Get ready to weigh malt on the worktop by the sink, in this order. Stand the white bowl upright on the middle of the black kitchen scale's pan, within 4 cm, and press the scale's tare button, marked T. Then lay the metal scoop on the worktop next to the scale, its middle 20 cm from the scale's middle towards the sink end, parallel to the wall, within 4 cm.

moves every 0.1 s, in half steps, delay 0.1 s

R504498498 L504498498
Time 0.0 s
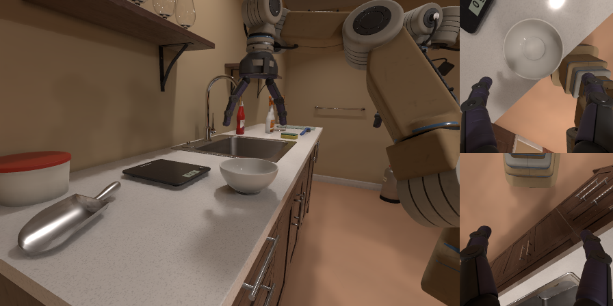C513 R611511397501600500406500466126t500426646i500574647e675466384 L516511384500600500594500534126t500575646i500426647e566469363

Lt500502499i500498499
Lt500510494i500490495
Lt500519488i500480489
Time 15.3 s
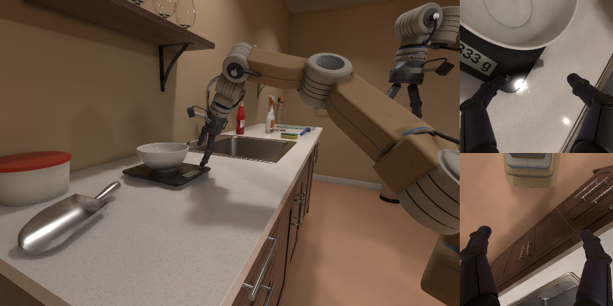C513 R611511397501600500406500466126t500426646i500574647e675466384 L478541425463587532480459589090t500553646i500447647e552487377

L501502506
L501502506
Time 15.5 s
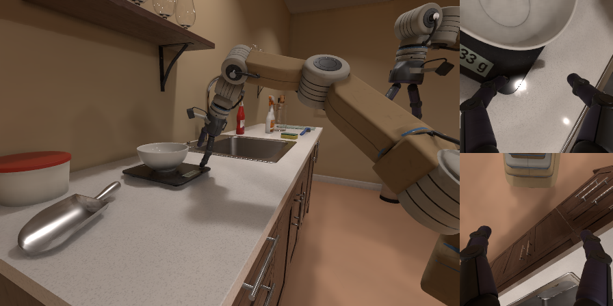C513 R611511397501600500406500466126t500426646i500574647e675466384 L477542426463587531480459589090t500553646i500447647e551488377

L501502508
L501504506
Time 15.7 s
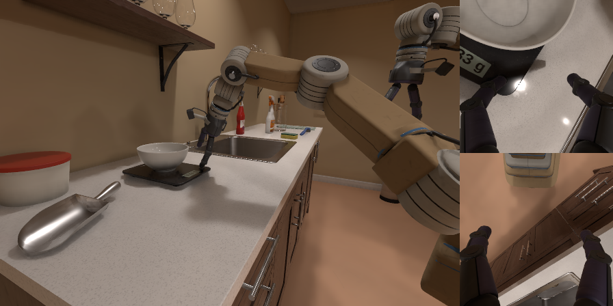C513 R611511397501600500406500466126t500426646i500574647e675466384 L477542427463587532480459589090t500553646i500447647e550489377

L503506501
L502508499
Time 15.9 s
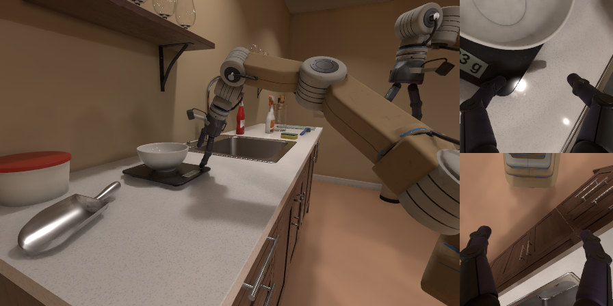C513 R611511397501600500406500466126t500426646i500574647e675466384 L477543428463587531480459589090t500553646i500447647e550489377

L502496499
Li500499500
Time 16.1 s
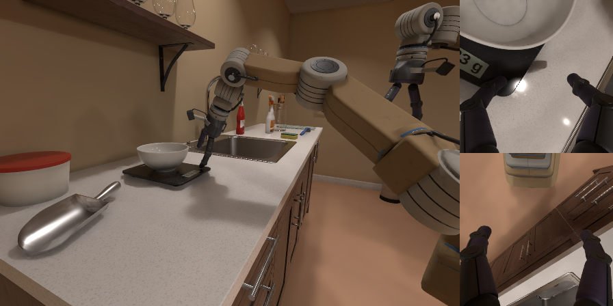C513 R611511397501600500406500466126t500426646i500574647e675466384 L477543428462587531480460589089t500553646i500448647e550489378

L502496499
Li500499500
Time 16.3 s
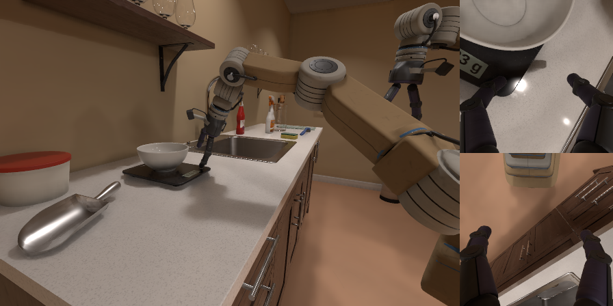C513 R610511398501600500406501466126t500426646i500574647e675466384 L477543428463587531480460589089t500553646i500447647e549489377

hold
hold
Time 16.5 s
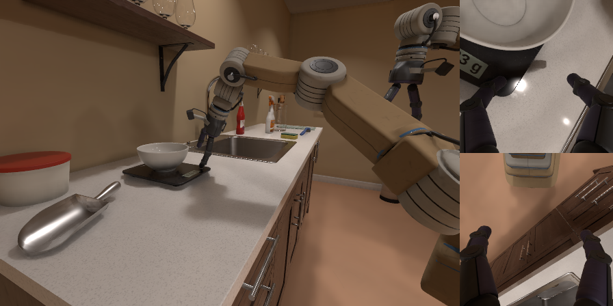C513 R611511397501600500406501466126t500426646i500574647e675466384 L477543428463587531480459589089t500553646i500448647e549489377

L504472498
L504452498
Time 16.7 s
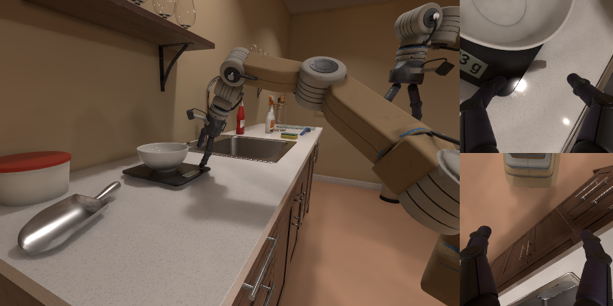C513 R611511397501600500406501466126t500426646i500574647e675466384 L477543428463587531480460589089t500553646i500448647e549489377

L503458497
L503482497
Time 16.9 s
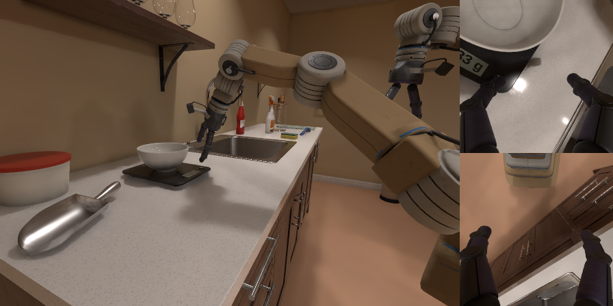C513 R611511397501600500406501466126t500426646i500574647e675466384 L477537428463587532480459589090t500553646i500447647e548487375

hold
hold
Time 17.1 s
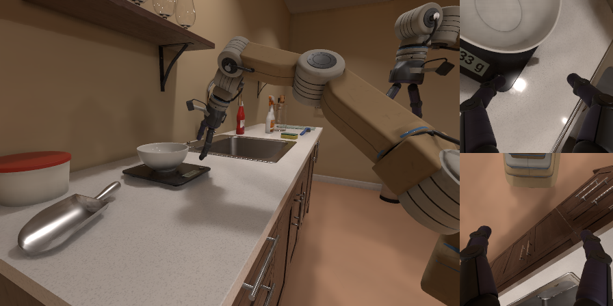C513 R611511397501600500406501466126t500426646i500574647e675466384 L477536428463587532480459589090t500553646i500447647e547487374

L500482489t500494500i500506500
L495464478t500488500i500512500
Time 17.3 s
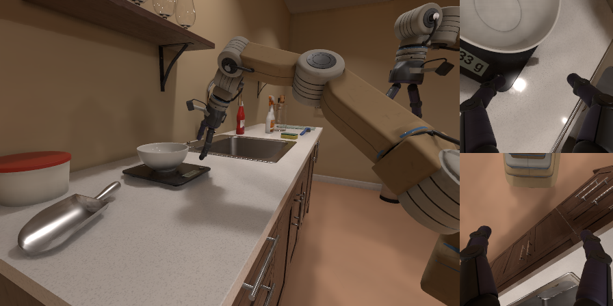C513 R611511398501600500406500466126t500426646i500574647e675466384 L477536428463587532480459589090t500553646i500447647e546487374

L489450459498504501500i500512500e478476464
L483444444497510503500t500493500i500512500e479472457
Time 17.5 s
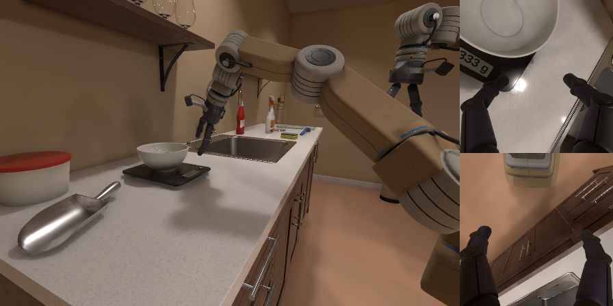C513 R611511397501600500406500466126t500426646i500574647e675466384 L476532425463587532481459589074t500545646i500454647e545485371

L478456433492526512500t500496500i500512500e495472467
L476474430483542521500t500497500i500512500e510478483
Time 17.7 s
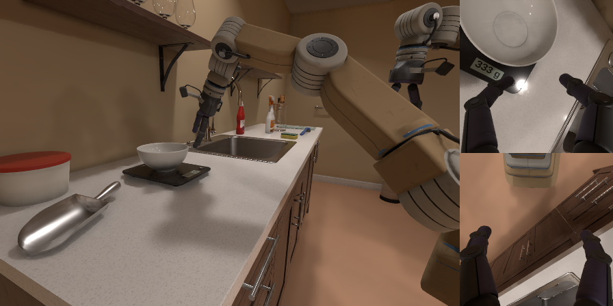C513 R611511397501600500406501466126t500426646i500574647e675465384 L473526419463587532486460591064t500541646i500461647e543482367

L475488428481550526500t500491500i500512500e513480490
L471496423481552526500t500488500i500510500e509488490
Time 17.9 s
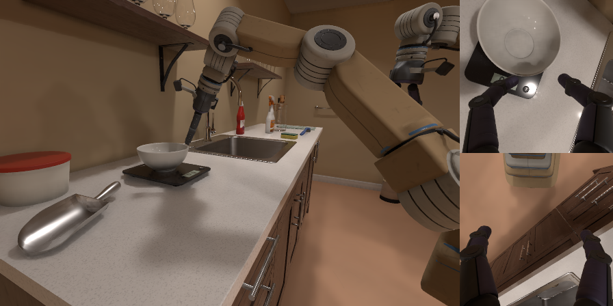C513 R611511397501600500406501466126t500426646i500574647e675465384 L470524412461586533505466594055t500539646i500468647e545479365

L470500419479552527500t500488500i500505500e499490487
L470500419479552527500t500497499i500505499e491494484
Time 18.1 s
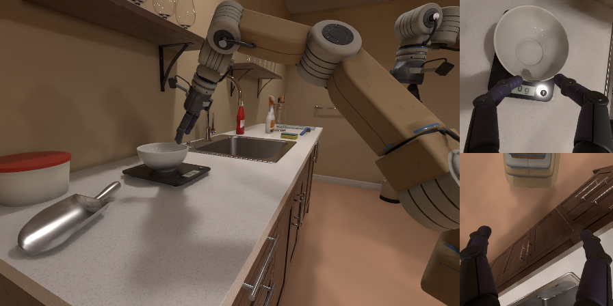C513 R611511397501600500406500466126t500426646i500574647e675466384 L467524404460584535526474593041t500531646i500474647e546477364

L471500419479552527500t500489497i500520494e485492476
L472500420479552527500t500496499i500506498e478494470
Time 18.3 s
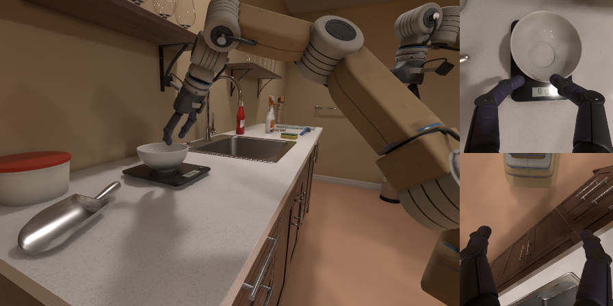C513 R611511397501600500406501466126t500426646i500574647e675465384 L463525396458583537545484588035t500528646i500476646e546476362

L470500421479554527500t500487497i500515495e471494463
L470500419479554527500t500502502i500490503e466494456
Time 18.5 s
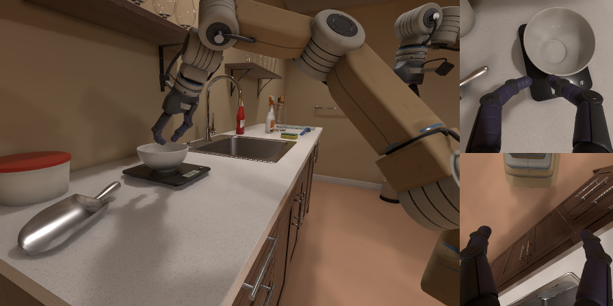C513 R611511397501600500406500466126t500426646i500574647e675466384 L460525388458582539562495579020t500522644i500485644e544475359

L470500419479552527500e463494449
L470500421481552526500e460500443
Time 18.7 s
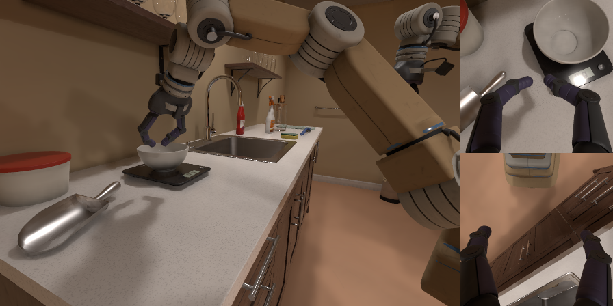C513 R611511397501600500406500466126t500426646i500574647e675465384 L457525379458581541576507565019t500520645i500484644e541474354

L470498421481554526500i500495501e458504433
L470500421481552526500e457508429
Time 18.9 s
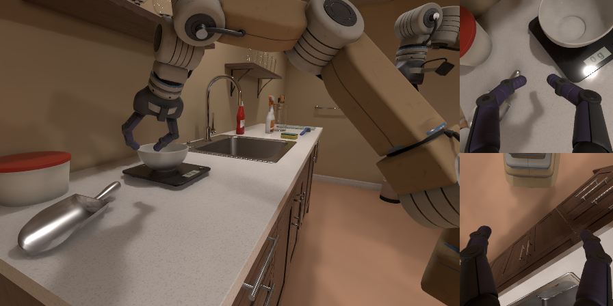C513 R611511397501600500406500466126t500426646i500574647e675465384 L453526371458580543586518549030t500524646i500477646e537473348

L471502423479552527500e456516428
L471504428479552527500e456520423
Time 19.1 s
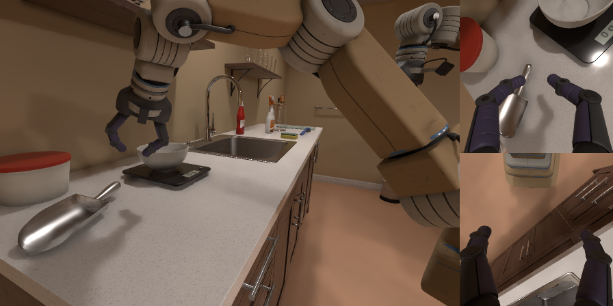C513 R611511397501600500406500466126t500426646i500574647e675465384 L450526363459579546591529530031t500524646i500477646e533474340

L472512440481550526500e457528429
L474520455483544522500e458536448
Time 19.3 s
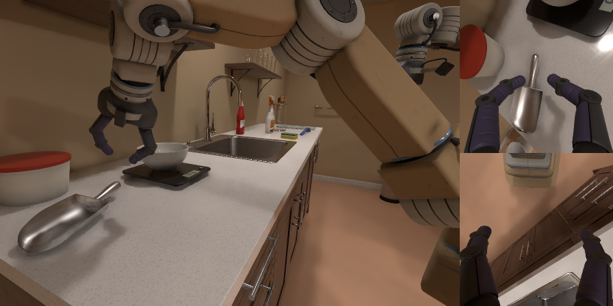C513 R611511397501600500406500466126t500426646i500574647e675466385 L446527356461579547591540510031t500524646i500476646e529475332

L477536473489528516500
L479548487
